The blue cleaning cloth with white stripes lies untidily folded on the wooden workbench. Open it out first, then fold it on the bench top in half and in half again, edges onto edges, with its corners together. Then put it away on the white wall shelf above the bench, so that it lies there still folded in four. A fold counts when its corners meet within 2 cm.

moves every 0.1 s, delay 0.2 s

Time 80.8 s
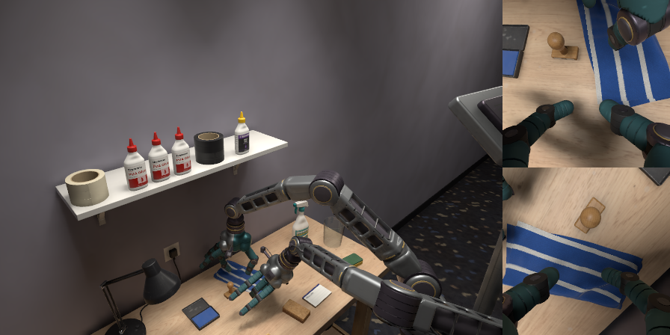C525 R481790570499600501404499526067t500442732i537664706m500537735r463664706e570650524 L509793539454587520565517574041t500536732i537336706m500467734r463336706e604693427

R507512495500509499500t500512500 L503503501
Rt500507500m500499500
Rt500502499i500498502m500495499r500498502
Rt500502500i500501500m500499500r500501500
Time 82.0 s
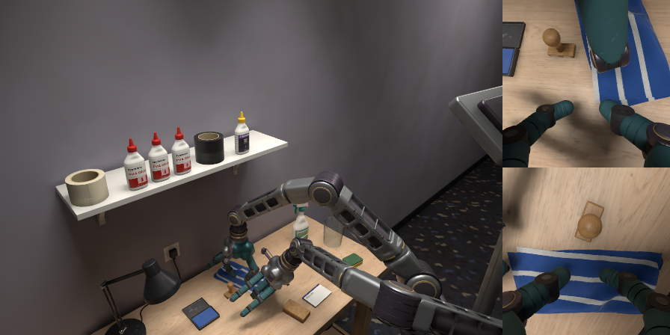C525 R484796567500600500411500546044t500459731i537663708m500532733r463662709e569650522 L509795540454587521565517574041t500536732i537336706m500467734r463336706e604694427

R501499500m500508502 L502499500
R501502500 L502502499
R502505500 L502506499
R502507500 L501508499
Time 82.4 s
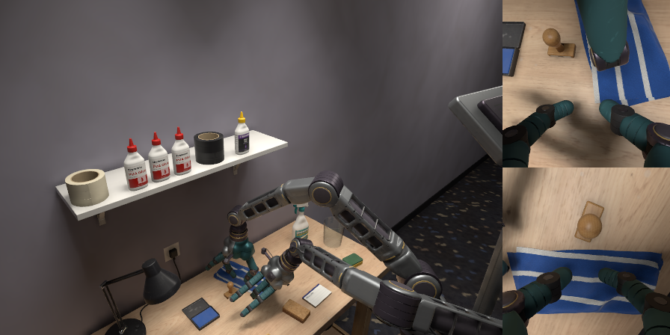C525 R484797567500600500411500546044t500462732i537663708m500534734r463663708e569650522 L509795540454587521565517574041t500536732i537336706m500467734r463336706e604694427

R501508500 L502508500
R501507500 L502507500
R501506500 L502506499
R502502499 L502503499
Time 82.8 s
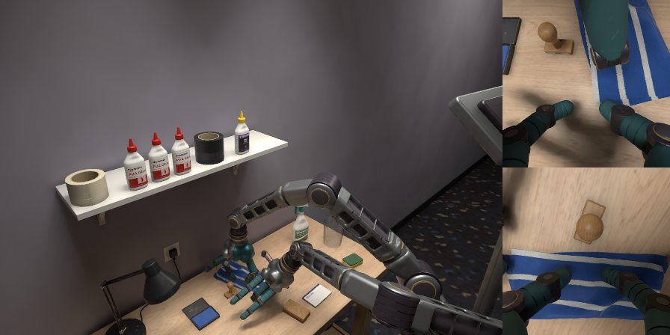C525 R484801567500600500411500546046t500461732i537664706m500535734r463663708e568652522 L510799540455587521565517574041t500536732i537336706m500467734r463336706e603695427

hold
hold
R501499500
L501498500
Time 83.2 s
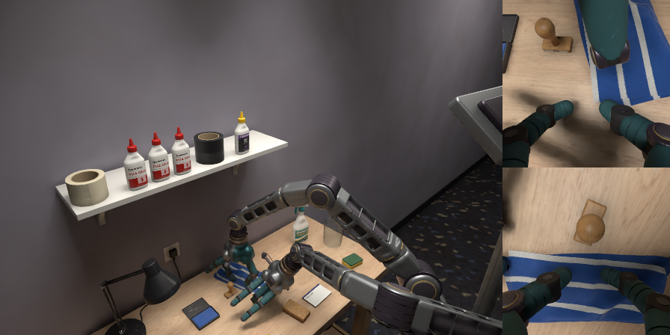C525 R484802567500600500411500546046t500461732i537664706m500536734r463663708e567653522 L510801539454587521565517574041t500536732i537336706m500467734r463336706e603696427

hold
Rt500500499 L501499500
L501500500
hold
L501500499
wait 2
R500498500t500502500i500497503m500495499r500499500
R499498501t500505499i500492507m500491498r500494505
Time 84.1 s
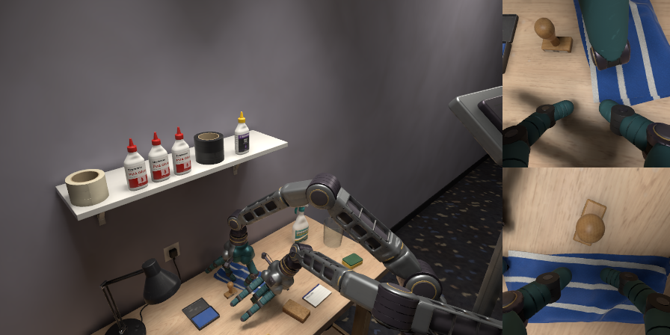C525 R484802567500600500411500546046t500461731i537664706m500535734r463663708e567653522 L510801540455587521565516574041t500536732i537336706m500467734r463336706e603696427

R499498501t500506499i500490508m500490498r500489509
R499498501t500506499i500490508m500492498r500490508
R499498501t500506499i500490508m500494499r500492506
R499498501t500505499i500490507m500495499r500495504
